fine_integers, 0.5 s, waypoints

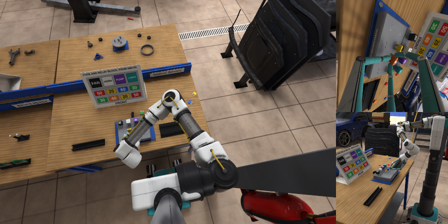R 368 166 96, 67 6 -74, 74 -18 65, 20, tips 0 -11 196, 19 4 198, -18 4 198. Base. Camera 35 -12 1137, 40 -7 -91, -18 -98 0
36844,16588,9642,19796,16807,8178,1976,0,-1099,19613,1879,418,19813,-1808,436,19793,0,0,0

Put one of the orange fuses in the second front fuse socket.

35836,19770,8270,17859,18059,7148,502,0,-1082,19607,412,182,19403,-384,208,19396,0,26,0
